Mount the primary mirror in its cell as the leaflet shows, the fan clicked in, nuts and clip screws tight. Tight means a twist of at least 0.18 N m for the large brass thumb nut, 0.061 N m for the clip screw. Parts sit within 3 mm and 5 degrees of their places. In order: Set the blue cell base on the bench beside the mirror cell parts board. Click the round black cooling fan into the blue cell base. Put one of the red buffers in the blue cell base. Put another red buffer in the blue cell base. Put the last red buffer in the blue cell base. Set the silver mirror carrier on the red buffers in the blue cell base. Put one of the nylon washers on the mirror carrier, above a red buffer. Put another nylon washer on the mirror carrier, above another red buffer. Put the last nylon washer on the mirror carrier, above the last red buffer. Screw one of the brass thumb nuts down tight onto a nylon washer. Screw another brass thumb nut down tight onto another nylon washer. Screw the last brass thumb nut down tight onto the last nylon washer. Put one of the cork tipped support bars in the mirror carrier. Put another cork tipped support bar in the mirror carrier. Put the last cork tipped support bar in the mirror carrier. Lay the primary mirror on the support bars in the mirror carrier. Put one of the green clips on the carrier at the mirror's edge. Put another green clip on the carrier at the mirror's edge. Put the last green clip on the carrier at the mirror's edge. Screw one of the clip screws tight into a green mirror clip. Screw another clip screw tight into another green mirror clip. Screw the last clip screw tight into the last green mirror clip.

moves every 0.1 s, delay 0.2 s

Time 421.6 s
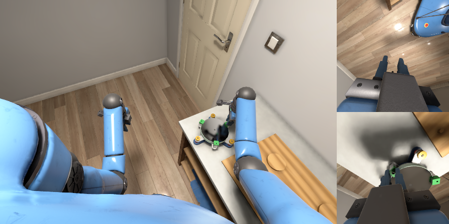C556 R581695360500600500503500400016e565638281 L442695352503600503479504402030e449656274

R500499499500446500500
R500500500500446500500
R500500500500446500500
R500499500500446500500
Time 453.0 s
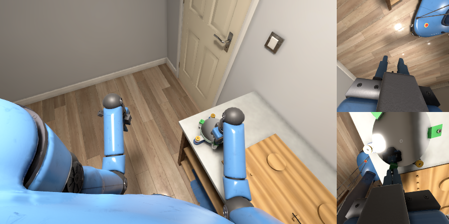C556 R560692330500600500593500536006e555654253 L442695353503600503479504402030e449656274

hold
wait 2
R500501500
hold
R500503499
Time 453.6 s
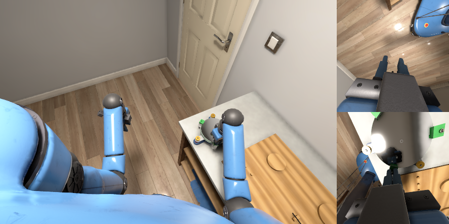C556 R560693330500600500593500536006e555654252 L442695353503600503479504402030e449656274

R500504499
R500504500
R500504500
hold
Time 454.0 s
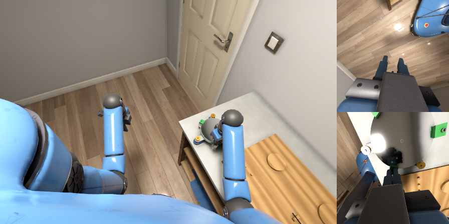C556 R560695330500600500593500536006e555654252 L442695353503600503479504402030e449656274

hold
R500502500500524500500
R500502500500547501500
R500502500500554501500
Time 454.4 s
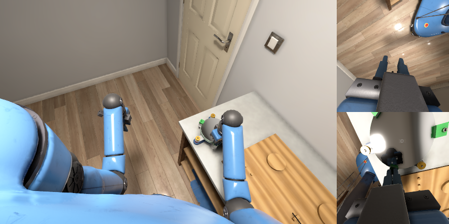C556 R560695330500600500595500531006e555654252 L442695353503600503479504402030e449656274

R500502500500555500500
R499502500500555500500
R499502500500555501500
R499501500500555501500
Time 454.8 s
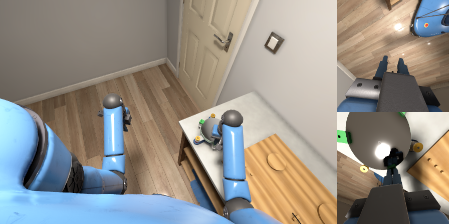C556 R560695330501600500588500452006e555654252 L442695353503600503479504402030e449656274

R499501500500555500500
R499501500500555500500
R499501500500556501500
R499501500500555501500
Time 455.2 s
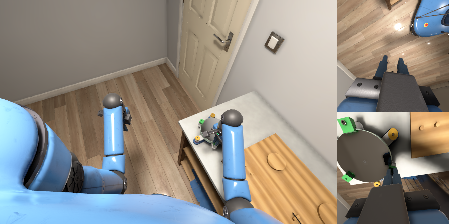C556 R560695330501600500533500406006e555654252 L442695353503600503479504402030e449656274

R499501501500555500500
R499501501500555500500
R499501501501555500500
R499501501501555500500
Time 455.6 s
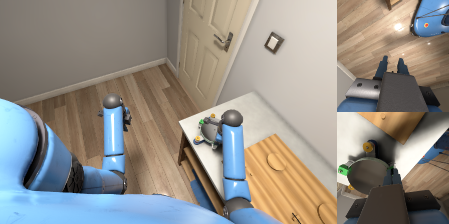C556 R560695330500600499443500418006e555654253 L442695353503600503479504402030e449656274

R499501501500552500514
R499501501500532500510
hold
R499501501501502500500
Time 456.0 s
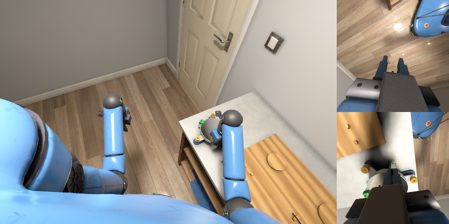C556 R560695330500600499402500481006e555654253 L442695353503600503479504402030e449656274

R500500500
hold
hold
hold
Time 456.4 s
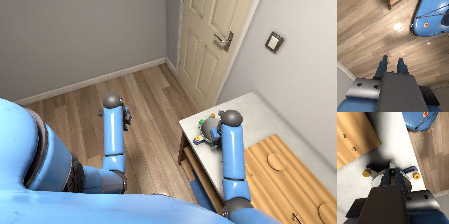C556 R560696330500600500401500485016e555654252 L442695352503600503479504402030e449656273

hold
hold
R500499500499476500500
R500498500499452500500
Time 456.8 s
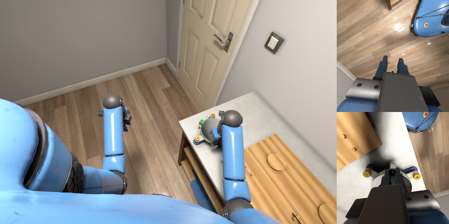C556 R560696330500600500401500485016e555654252 L442695353503600503479504402030e449656274

R500498500500444500500
R500499500500444500500
R500500499500444500500
R500500500500444500500
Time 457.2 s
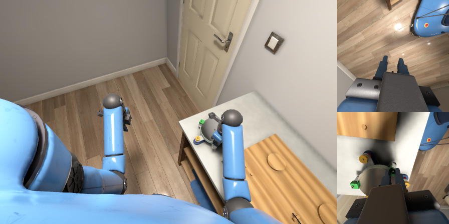C556 R560695330501600500441500419016e555654252 L442695353503600503479504402030e449656274

R500500500500444500500
R500500500500444500500
R500500500500444500500
R500499500500443500500
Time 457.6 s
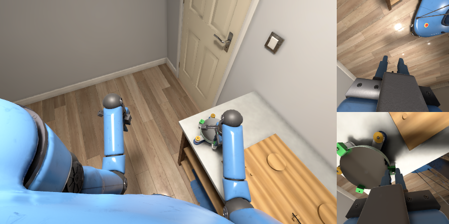C556 R560695330500600500512500401016e555654252 L442695353503600503479504402030e449656274

R500499500500443500500
R500500500500444500500
R500500500500444500500
R500500500500444499500
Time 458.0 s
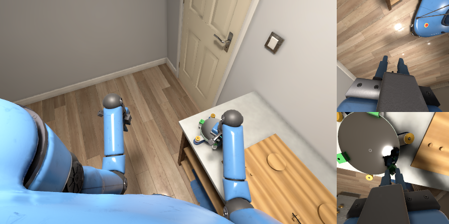C556 R560695330500600501584500445016e555654252 L442695353503600503479504402030e449656274

R500500500500444499500
R500500499500444500500
R500499499500444500500
R500499500500443500500
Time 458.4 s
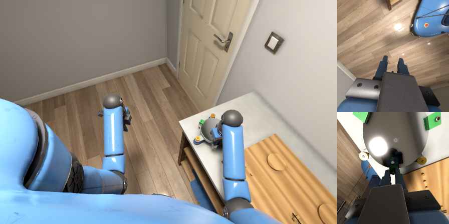C556 R560695330500600500593500538016e555654252 L442695352503600503479504402030e449656274

R500500500500443499500
R500500500500444499500
R500500500500444500500
R500501500500444500500
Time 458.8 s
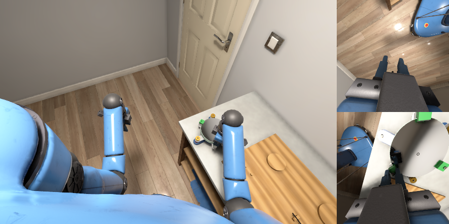C556 R560695330500600500541500591016e555654252 L442695353503600503479504402030e449656274

R500501499500444500500
R500501499500447500484
R500500500500467500500
hold
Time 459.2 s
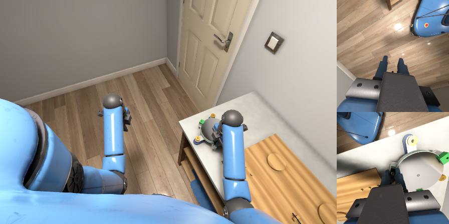C556 R560696330500600500450500587016e555654252 L442695353503600503479504402030e449656274

hold
hold
hold
R499500500500504500500
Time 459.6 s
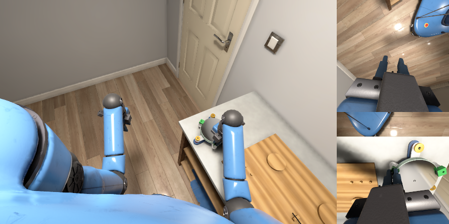C556 R560696330500600500442500582007e555654252 L442695353503600503479504402030e449656274

R499500500500524500500
R499500500500545500500
R499500500500554500500
R499500500500556500500
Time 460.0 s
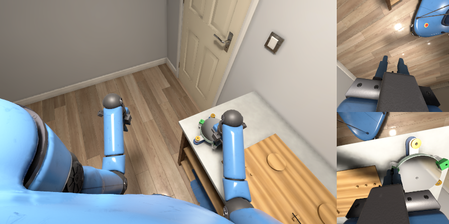C556 R560696330500600500464500593007e555654252 L442695353503600503479504402030e449656274

R499500501500557500500
R499500501500557500500
R499500501501557500500
R499500501501556500500
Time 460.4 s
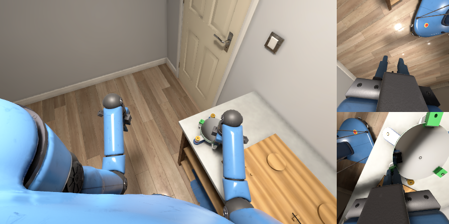C556 R560696330500600500557500582007e555654252 L442695353503600503479504402030e449656274

R499500501500556501500
R499500501500557501500
R499500501501557500500
R500500501501556500500
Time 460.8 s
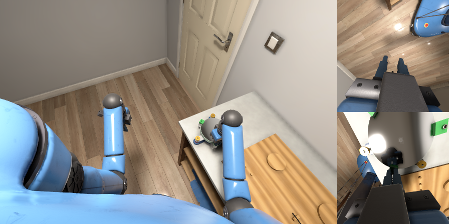C556 R560696330500600500598500521007e555654252 L442695353503600503479504402030e449656274

R500500501500556501500
R500500501500557501500
R500500501501556500500
R500499501501556500500
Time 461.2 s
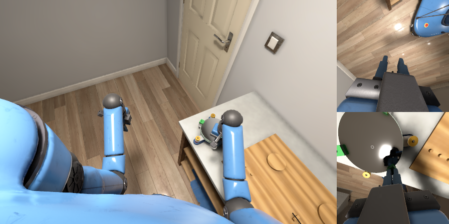C556 R560696330500600500572500431007e555654252 L442695353503600503479504402030e449656274

R500499501500556500500
R500499501500556500500
R500499501501556500500
R500499501501556500500
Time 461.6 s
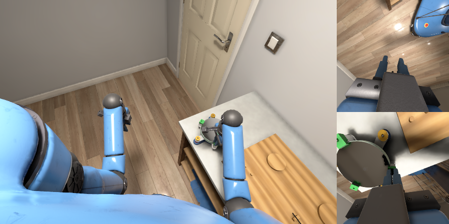C556 R560696330500600499506499400007e555654252 L442695353503600503479504402030e449656274

R500499501500557500500
R500499500500557500500
R500499500501556500500
R500499500500552500515
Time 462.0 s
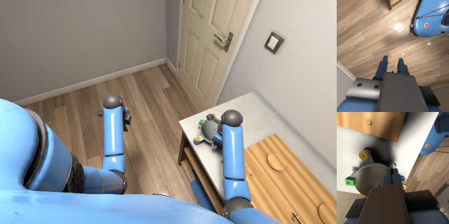C556 R560696330500600500421500439007e555654252 L442695353503600503479504402030e449656274

R500499500500533500509
hold
hold
hold
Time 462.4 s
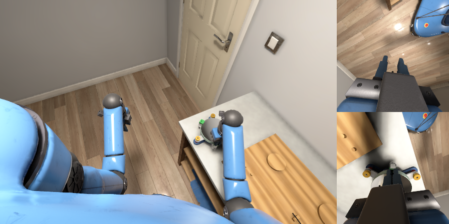C556 R560696330500600500401500485008e555654252 L442695353503600503479504402030e449656274

hold
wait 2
R500499500500476500500
R500498500500452500500
R500499500500445500500
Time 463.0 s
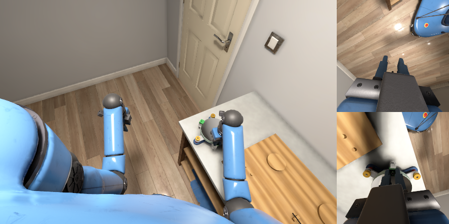C556 R560695330500600500405500470016e555654252 L442695353503600503479504402030e449656274

R500500500500444500500
R500500500500444500500
R500499500500444500500
R500499500500444500500
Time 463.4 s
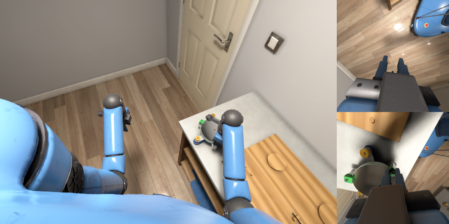C556 R560695330500600500460500408016e555654252 L442695352503600503479504402030e449656274

R500500500500444500500
R500500499500443500500
R500500499500443500500
R500500500500444500500
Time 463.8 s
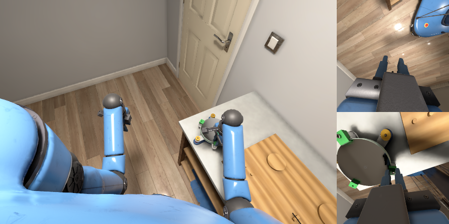C556 R560695330500600500544500410016e555654252 L442695352503600503479504402030e449656274

R500500500500444500500
R500499500500444500500
R500499500500444500500
R500500500500444500500
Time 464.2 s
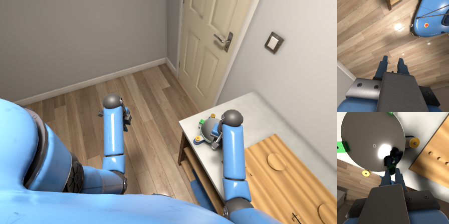C556 R560695330500600500593500464016e555654252 L442695353503600503479504402030e449656274

R500500500500443500500
R500500500500443500500
R500500500500444500500
R500500499500444500500
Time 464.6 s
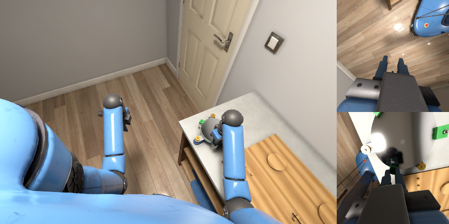C556 R560695330500600500588500548016e555654252 L442695353503600503479504402030e449656274

R500499499500444500500
R500500500500444500500
R500501500501444500500
R499501500501444500500
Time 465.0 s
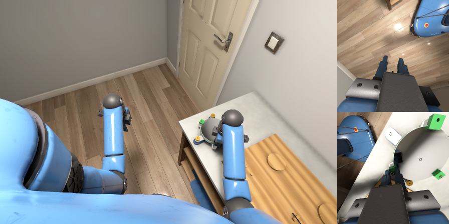C556 R560695330500600500521501598016e555654252 L442695353503600503479504402030e449656274

R500500500500447500484
R500500500500467499500
R500500500500489500500
hold
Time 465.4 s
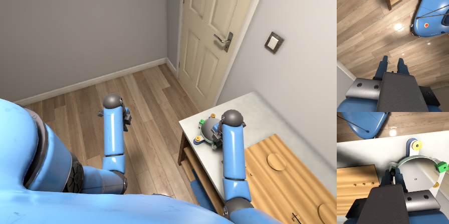C556 R560696330500600500443500582016e555654252 L442695353503600503479504402030e449656274

hold
hold
R499500500500504500500
R499500500500524500500
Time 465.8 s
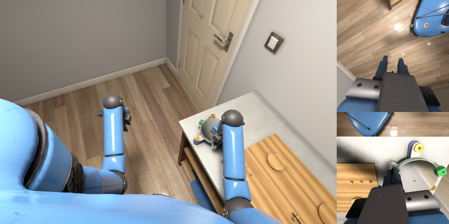C556 R560696330500600500442500582006e555654252 L442695353503600503479504402030e449656274

R499500500500545500500
R499500500500555500500
R499500500500557500500
R499500501500557500500
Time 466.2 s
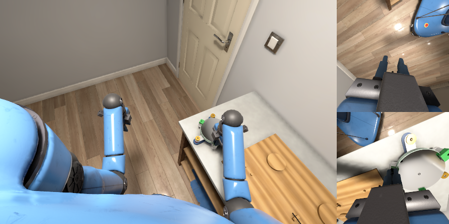C556 R560696330500600500495500600006e555654252 L442695353503600503479504402030e449656274

R499500501500556500500
R499500501500556500500
R499500501500557500500
R499500501500557500500
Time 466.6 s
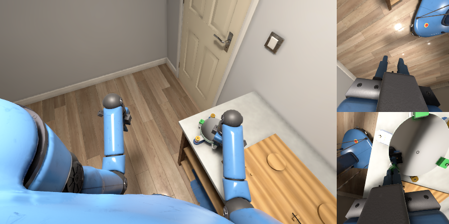C556 R560696330500600500573500569006e555654252 L442695353503600503479504402030e449656274

R500500501501557500500
R500500501501556500500
R500500501500556500500
R500500501500556500500
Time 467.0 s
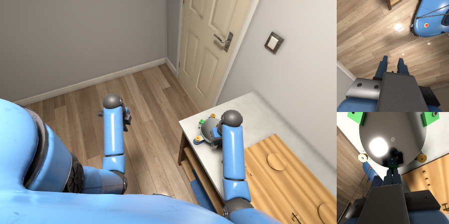C556 R560696330500600500599500489006e555654252 L442695353503600503479504402030e449656274

R500500501501556500500
R500500501501556500500
R500500501501557500500
R500500501501557500500
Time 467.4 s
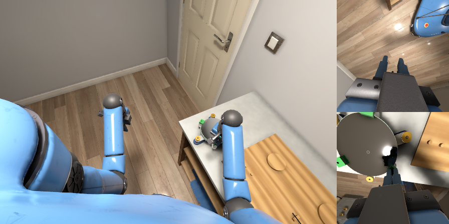C556 R560696330500600500556500417006e555654252 L442695353503600503479504402030e449656274

R500500501501556500500
R500500501500556500500
R500501501500556500500
R500501500501556500500
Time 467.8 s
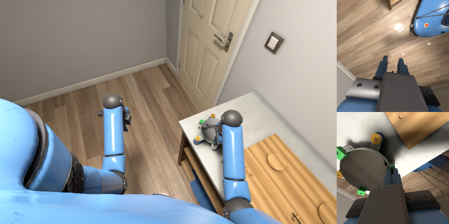C556 R560696330500600499474500403006e555654252 L442695353503600503479504402030e449656274

R500501500501556500500
R500501500500557500500
R500501500500553500514
R500501500500532500510
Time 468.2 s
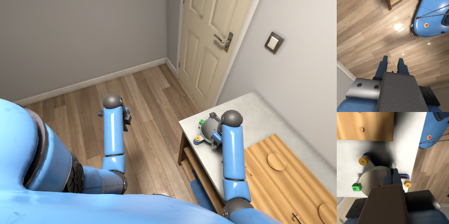C556 R560696330500600500415500448006e555654252 L442695353503600503479504402030e449656274

R500501500500511500500
hold
hold
R500500500
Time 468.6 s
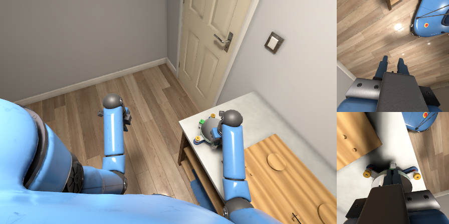C556 R560696330500600500401500485016e555654252 L442695353503600503479504402030e449656274

hold
hold
R500499500500476500500
R500498500500452500500
R500498500500444500500
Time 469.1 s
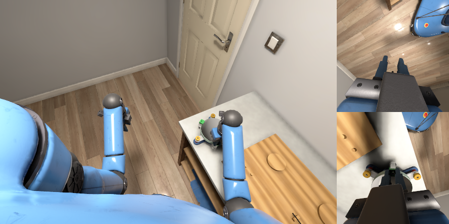C556 R560696330500600500401500485016e555654252 L442695352503600503479504402030e449656274

R500499500500444500500
R500500500500444500500
R500500500500444500500
R500500499500444500500
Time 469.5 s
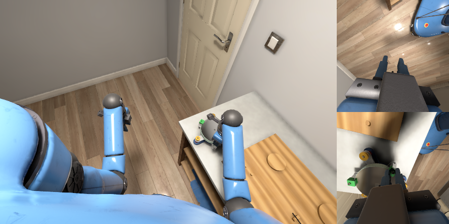C556 R560695330500600500441500419016e555654252 L442695352503600503479504402030e449656274

R500499499500443500500
R500499500500443500500
R500500500500444500500
R500500500500444500500
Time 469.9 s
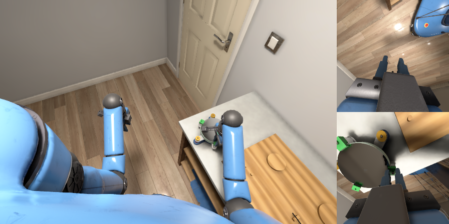C556 R560695330500600500534500406016e555654252 L442695353503600503479504402030e449656274

R500500500500444500500
R500499500500444500500
R500499500500443499500
R500499500500443499500
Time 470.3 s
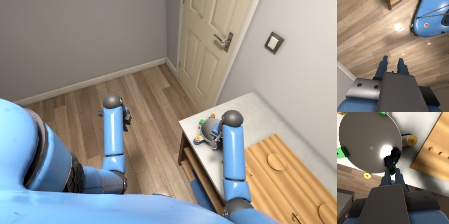C556 R560695330500600500593501464016e555654252 L442695352503600503479504402030e449656274

R499500500500444500500
R500500500500444500500
R500500500500444500500
R500499500500444500500
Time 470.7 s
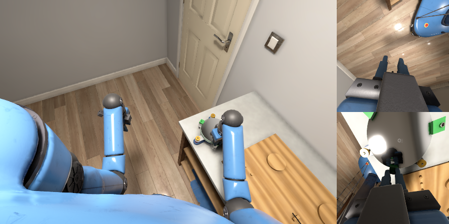C556 R560695330500600500593500538016e555654252 L442695353503600503479504402030e449656274

R500499500500443499500
R500500499500443499500
R500501499500444500500
R500501500500444500500
